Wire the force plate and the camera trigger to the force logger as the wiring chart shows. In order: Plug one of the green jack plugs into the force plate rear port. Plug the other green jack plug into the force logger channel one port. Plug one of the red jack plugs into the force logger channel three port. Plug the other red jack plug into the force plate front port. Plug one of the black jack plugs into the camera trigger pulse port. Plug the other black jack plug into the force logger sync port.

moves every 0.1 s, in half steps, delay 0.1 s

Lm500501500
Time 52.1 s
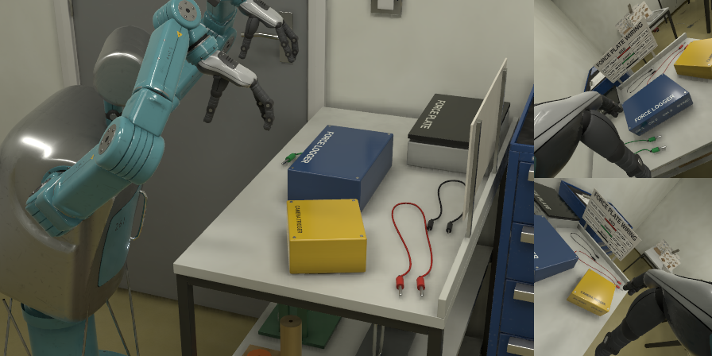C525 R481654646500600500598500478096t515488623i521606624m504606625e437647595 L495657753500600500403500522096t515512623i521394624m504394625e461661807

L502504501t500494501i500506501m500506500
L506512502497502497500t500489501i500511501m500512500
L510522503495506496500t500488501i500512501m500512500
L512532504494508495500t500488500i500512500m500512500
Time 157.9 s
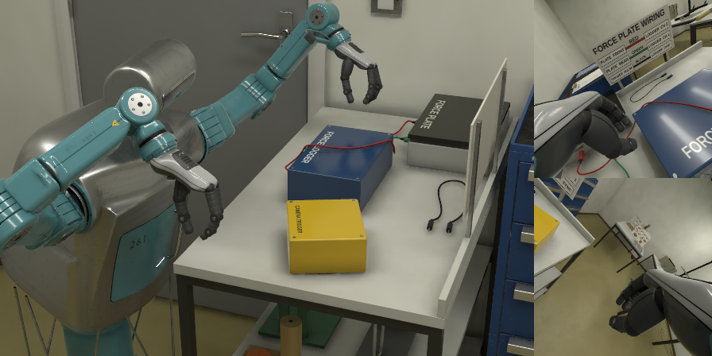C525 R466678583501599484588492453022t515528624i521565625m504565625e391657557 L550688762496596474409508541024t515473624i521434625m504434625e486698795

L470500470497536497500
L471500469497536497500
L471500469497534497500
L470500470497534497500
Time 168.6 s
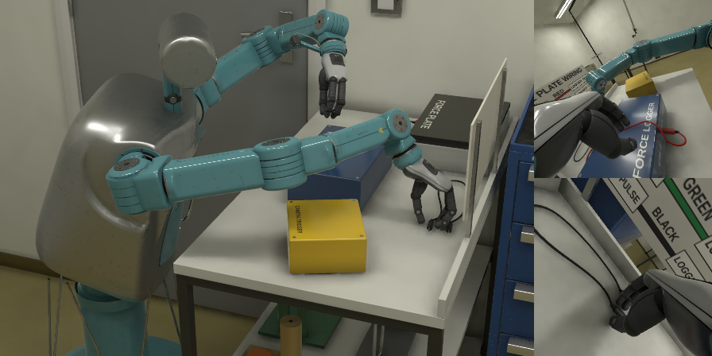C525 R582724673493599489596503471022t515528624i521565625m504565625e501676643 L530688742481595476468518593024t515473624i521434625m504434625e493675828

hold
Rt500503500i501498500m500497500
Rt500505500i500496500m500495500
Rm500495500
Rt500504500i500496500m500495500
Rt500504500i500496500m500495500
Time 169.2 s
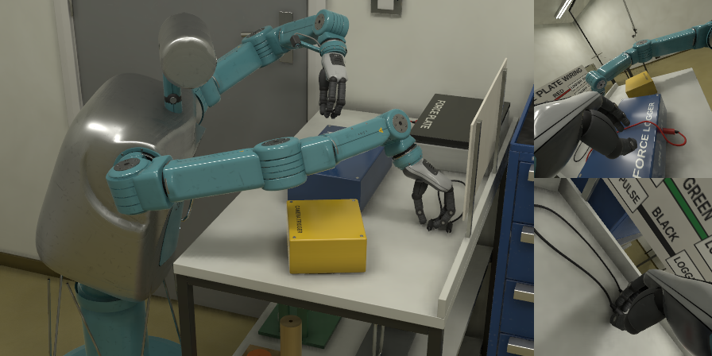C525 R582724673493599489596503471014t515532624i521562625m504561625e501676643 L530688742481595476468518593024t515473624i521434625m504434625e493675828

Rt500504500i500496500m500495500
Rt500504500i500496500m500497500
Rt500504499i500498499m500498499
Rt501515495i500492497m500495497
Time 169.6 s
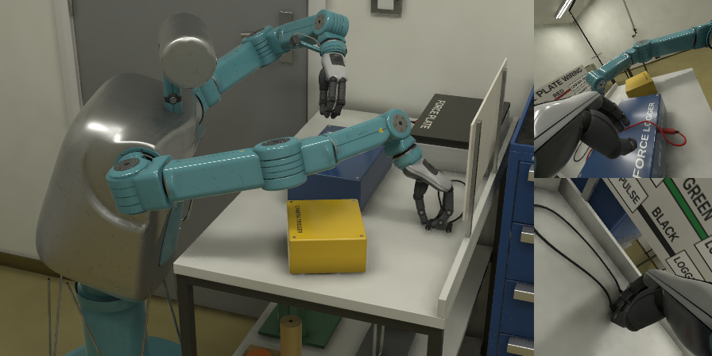C525 R582724673493599489596503471008t515535625i521558626m504557626e501676643 L530688742481595476468518593024t515473624i521434625m504434625e493675828

Rt503525489i499485493m500492495
Rt503527488i499483493m501490495
hold
Rt502520492i499486495m501492497
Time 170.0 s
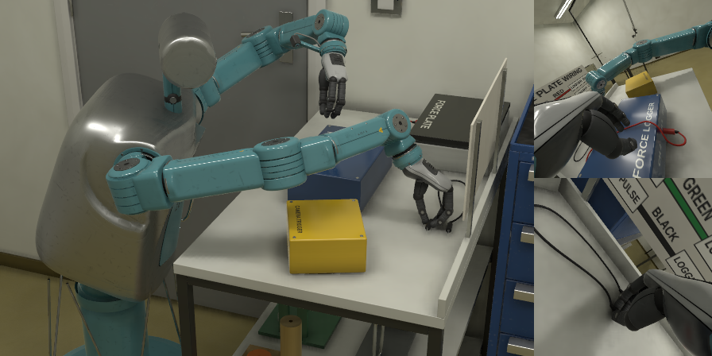C525 R582724673493599489596503471004t515538624i521557625m504556625e501676643 L530688742481595476468518593024t515473624i521434625m504434625e493675828

Rt501515494i499490496m500494498
Rt501510496i499493497m500496498
Rt500505498i499497499m500498499
R500500500
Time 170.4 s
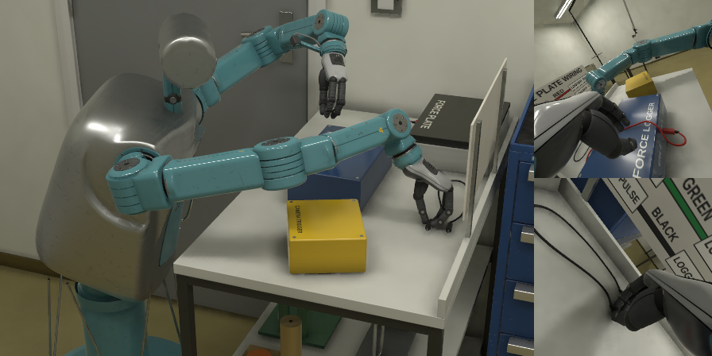C525 R582724673493599489596503471004t515537624i522557625m505555625e501676643 L530688742481595476468518593024t515473624i521434625m504434625e493675828

R500492500
R500486500
R500482500t501505499
R500480500
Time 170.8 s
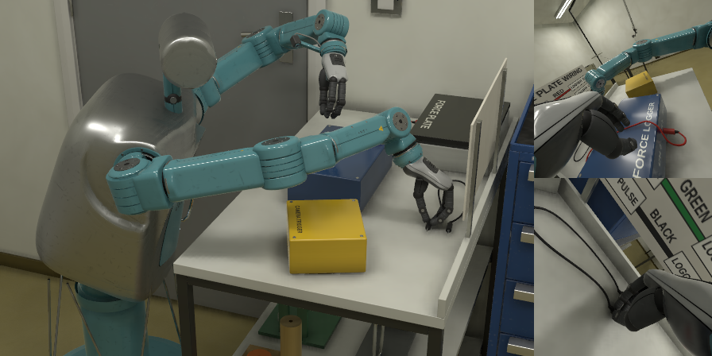C525 R582723673493599489596503471000t515540623i521555625m505554624e501676643 L530688742481595476468517593024t515473624i521434625m504434625e493675828

R501478498t500502500
R500474500t499496502i500501501m499500501
R500472500t499499502i500498501m499497501
R500476500t500501501
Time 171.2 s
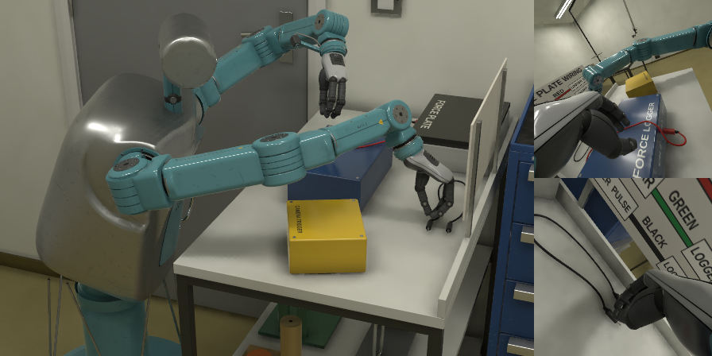C525 R582717673493599489596503471000t515540624i521555625m504554625e501673644 L530688742481595476468518593024t515473624i521434625m504434625e493675828

R500484500t500504500i500496500m500497500
Rt501511496i500493497m501496498
Rt502521491i499486494m501493496
Rt503525489i499484493m501492496
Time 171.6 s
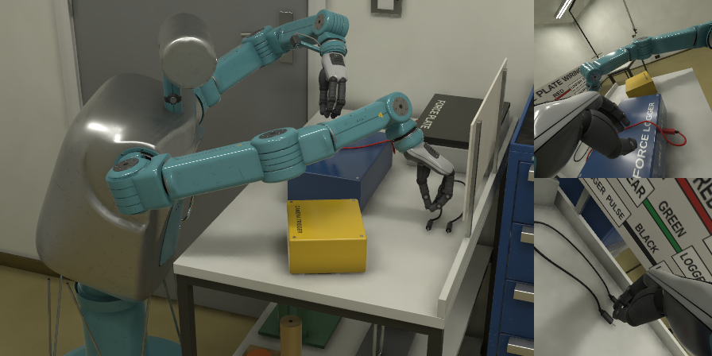C525 R582715673493599489596503471000t515542624i521552625m504550625e500672645 L530688742481595476468518593024t515473624i521434625m504434625e493675828

Rt503518492i499487495m500496498
Rt501506498i499503501m500492492
Rt500479504i498527504m501487475
Rt497455503i496545501m503491461
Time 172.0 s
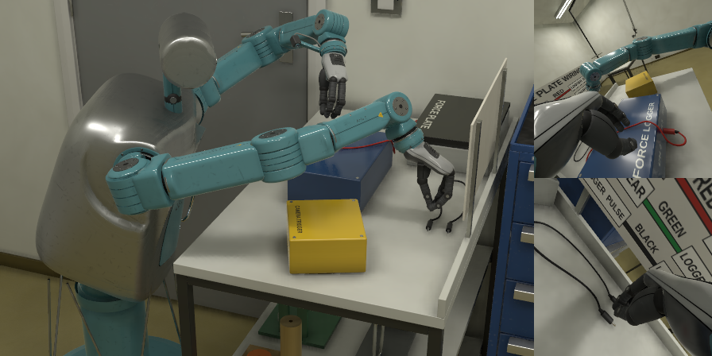C525 R582715673493599489596503471000t515545623i523552626m503548623e500672645 L530688742481595476468518593024t515473624i521434625m504434625e493675828

Rt497453501i496544497m502500463
Rt500469498i495527495m500507476
Rt502479495i497513496
Ri498505498
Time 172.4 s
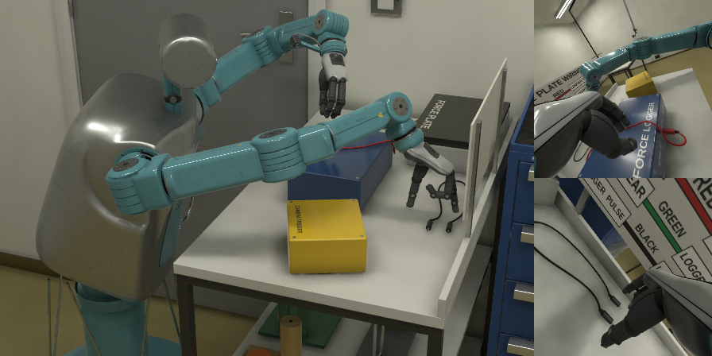C525 R582715673493599489596503471057t514499626i517601625m507542578e500672645 L530688742481595476468518593024t515473624i521434625m504434625e493675828

Rt500493498
Ri499500500
R500504500t500509501i500495501
R500514500t500516502i500490502
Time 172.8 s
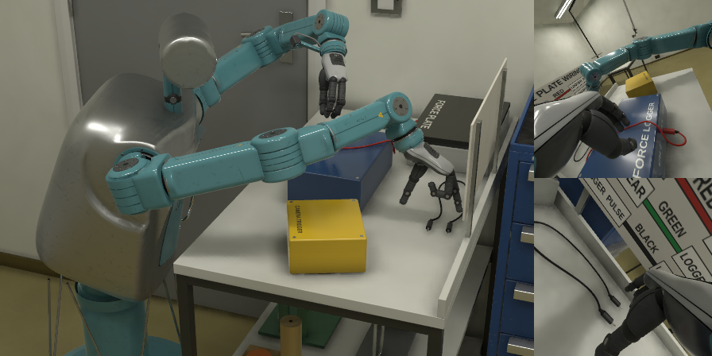C525 R582715673493599489596503471073t515487623i515606624m506544575e500672645 L530688742481595476468518593024t515473624i521434625m504434625e493675828

R500518500t500513501i500487501
Rt500509497i500486495
Rt500509490i500488490
Rt501512483i501489483
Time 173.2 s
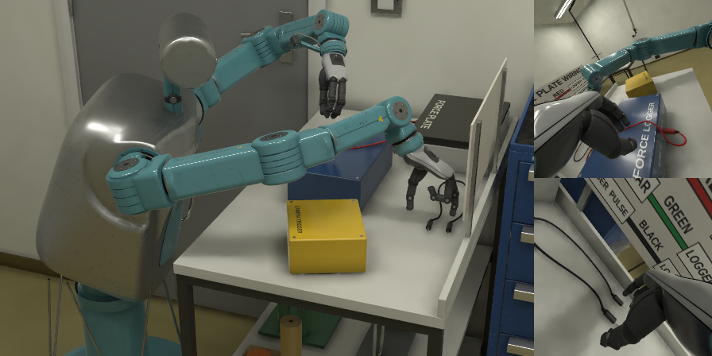C525 R582717673493599489596503471048t515504624i515590624m506544575e501673644 L530688742481595476468517593024t515473624i521434625m504434625e493675828

Ri501490488
Rt501510491i501490493
Rt501510497i501490499
Rt501510499i501495500
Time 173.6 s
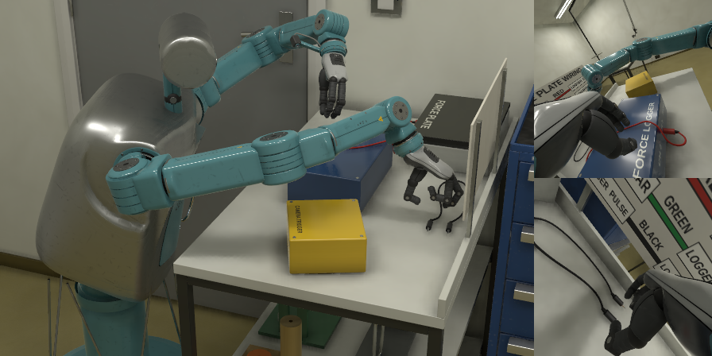C525 R582717673493599489596503471025t517519607i517573608m506544575e501673644 L530688742481595476468518593024t515473624i521434625m504434625e493675828

Rt500508500i500495500
Rt499497499i500498499m500500499
Rt500500498i501493497m500500497
Rt500498500i500498500m500499500
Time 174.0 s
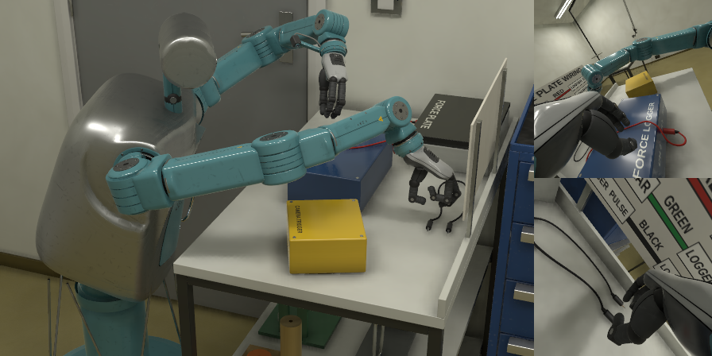C525 R582717673493599489596503471015t517526607i517567608m506544574e501673644 L530688742481595476468518593024t515473624i521434625m504434625e493675828

Rt501502501m500500501
Rt500501501i500500501
R500506500t500506498i501494498m500500498
R501512498t500501499i500499499m499500500
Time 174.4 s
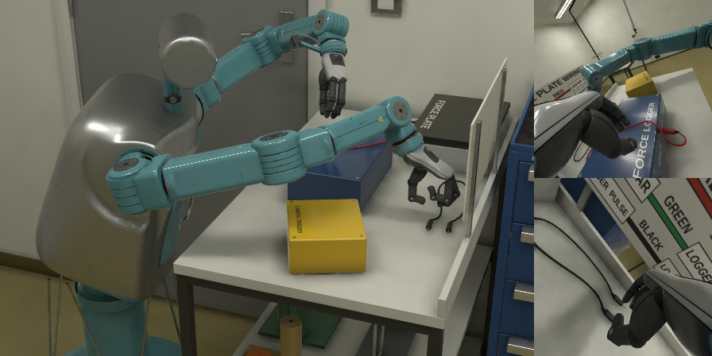C525 R582717673493599489596503471012t517527606i518563607m506544573e501674644 L530688742481595476468518593024t515473624i521434625m504434625e493675828

R500520497501502498500t500501500i499502501m500500501
R498526496501504496500i499504501
R497530497501504496500
R497532497500504497500
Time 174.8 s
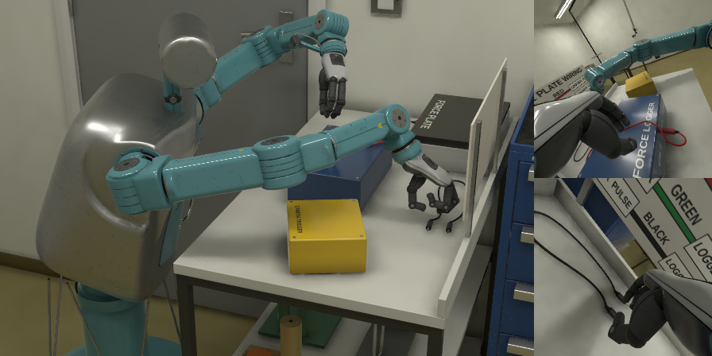C525 R582722673495599490595502470012t517528606i517565608m506544574e501675642 L530688742481595476468518593024t515473624i521434625m504434625e493675828

R497530497500502497500
R495524496500502497500
R497514497
hold
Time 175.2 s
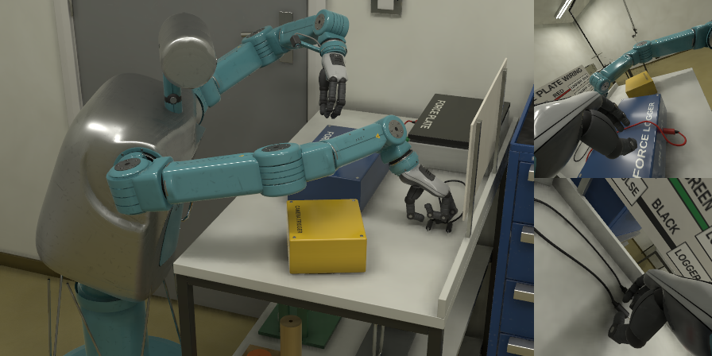C525 R581727672497599490595500468012t517528606i517566607m506544574e501678640 L530688742481595476468518593024t515473624i521434625m504434625e493675828

hold
R500500500
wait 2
R500502500
R500506500
R500508500
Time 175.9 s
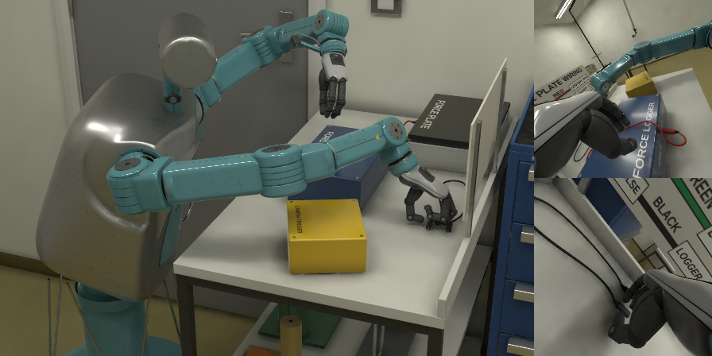C525 R581728672497599490595500468012t517528606i517566607m506544574e501678640 L530688742481595476468518593024t515473624i521434625m504434625e493675828

hold
R500502500
hold
hold
R500504500
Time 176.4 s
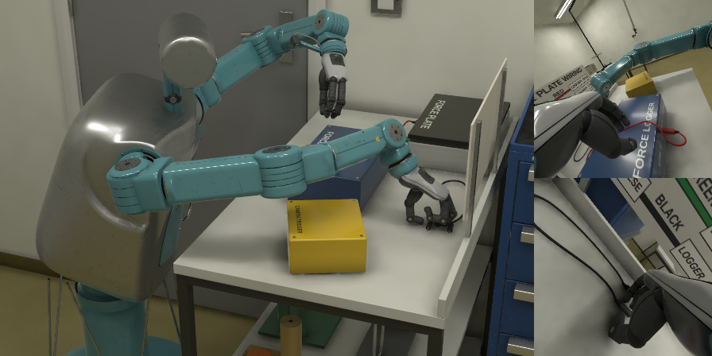C525 R581729672497599490595500468012t517528606i517566607m506544574e501679639 L530688742481595476468518593024t515473624i521434625m504434625e493675828

R500506500
hold
hold
Ri500500501
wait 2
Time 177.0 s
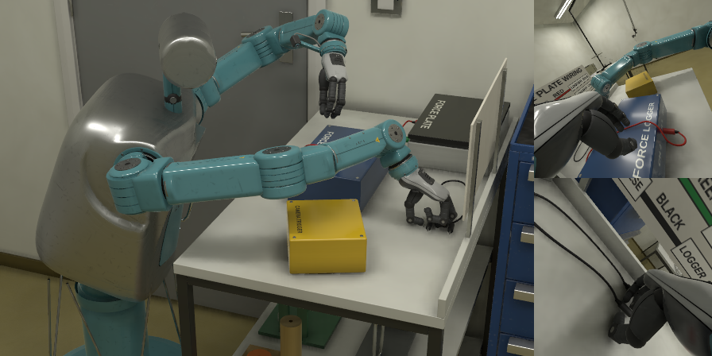C525 R581729672497599490595500468012t517528606i518566607m506544574e501679639 L530688742481595476468518593024t515473624i521434625m504434625e493675828

R500504500t500505500i500496501
hold
Ri500495500
Ri500495500
Rt500501500i500496500
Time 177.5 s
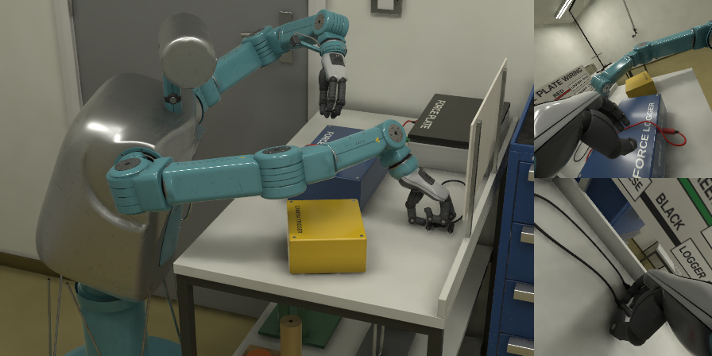C525 R581729672497599490595500468005t517533606i518561607m506544574e501679639 L530688742481595476468518593024t515473624i521434625m504434625e493675828

Rt500502500i500496501
Rt501503500i500501501
Rt501499500i500499500
Rt501501498i501498498m500500498
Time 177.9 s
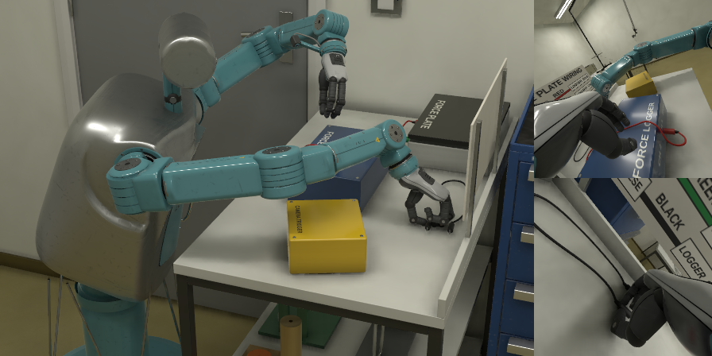C525 R581729672497599490595500468002t517534607i518558608m506544574e501679639 L530688742481595476468518593024t515473624i521434625m504434625e493675828

R500502500t501504497i501495497m500500497
R500498500t500507496i501493497m500500497
R500490500m500500497
R500484500t500507497i501493497m500500497
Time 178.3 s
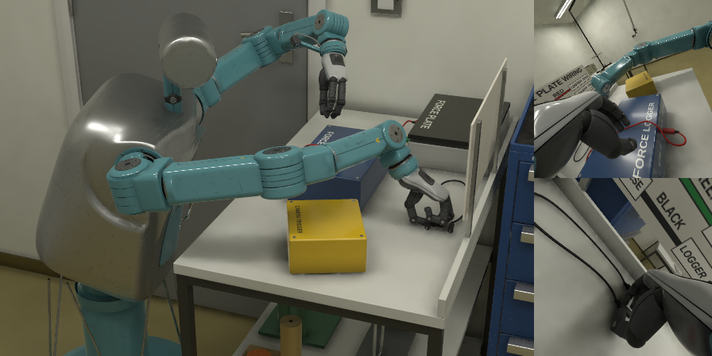C525 R581729672497599490595500468001t518535605i519557606m507544572e501679639 L530688742481595476468517593024t515473624i521434625m504434625e493675828

R500482500t501507498m500500497
R500482500m500500497
R500482500t501507497i502492496m500500497
R502480501
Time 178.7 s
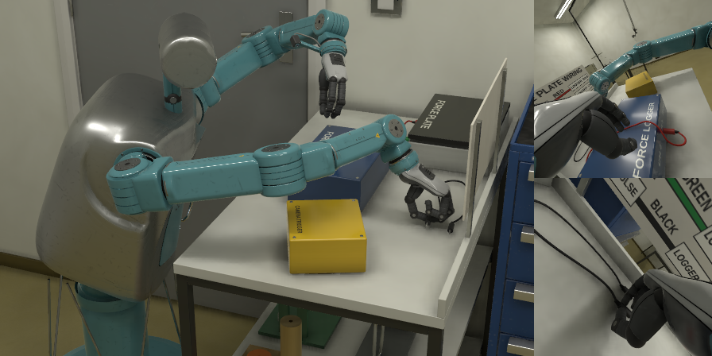C525 R581726672497599490595500468000t518535605i519557607m507544568e501678640 L530688742481595476468518593024t515473624i521434625m504434625e493675828

R502484501m500500497e498486506
hold
R500498500
Rm500501498
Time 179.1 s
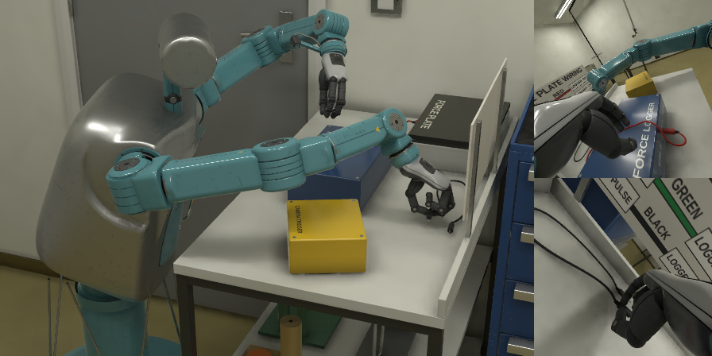C525 R581723672497599490595500468000t518535605i520556607m507544564e500675640 L530688742481595476468518593024t515473624i521434625m504434625e493675828

hold
hold
R496488499500498500500
R493474499500494500500
R487458500500490500500
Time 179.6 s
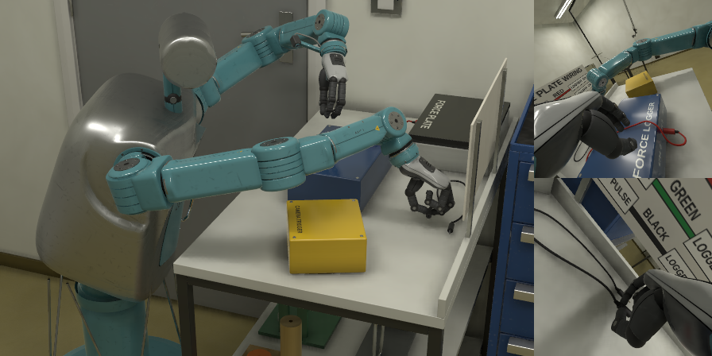C525 R581721672497599490595500469000t518535605i520556607m507545562e500675640 L530688742481595476468517593024t515473624i521434625m504434625e493675828

R482448500500488500500
R475444503500486500500
R472444503502484501500
R466450503502480501500
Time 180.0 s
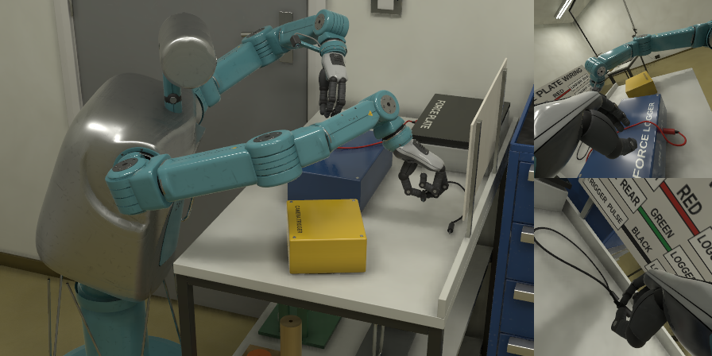C525 R576711673498599489598500478000t518535605i520556607m507545562e498670636 L530688742481595476468518593024t515473624i521434625m504434625e493675828

R461456507500476500500e478472464
R451466509500474500500
R446474510500472500500
R442484507502470501500
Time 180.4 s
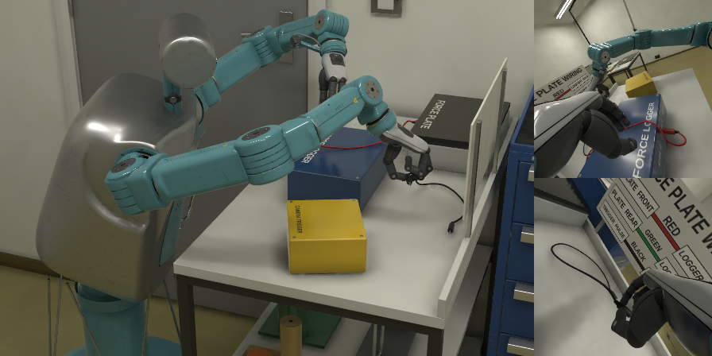C525 R568702674500599489600499495000t518535605i520556607m507545562e494665628 L530688742481595475468518593024t515473624i521434625m504434625e493675828

R441490509500470503500
R440496508499470502500
R440498508500470500500e476496460
R440500508502472501500
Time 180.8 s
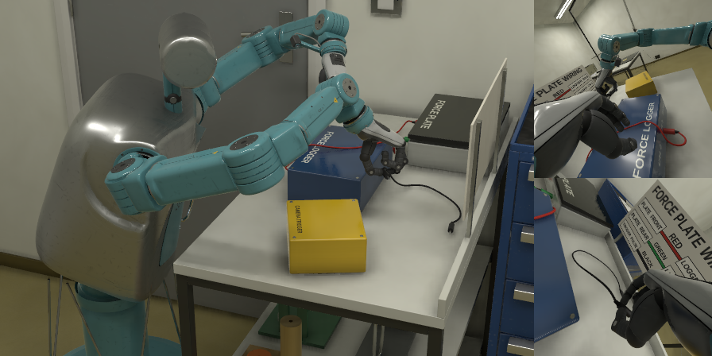C525 R555701676503599489599499517000t518535605i520556607m507545562e489664619 L530688742481595475468518593024t515473624i521434625m504434625e493675828

R441500509500472503500
R441502509500470503500
R441502509502470501500t501507498
R440500510502470501500
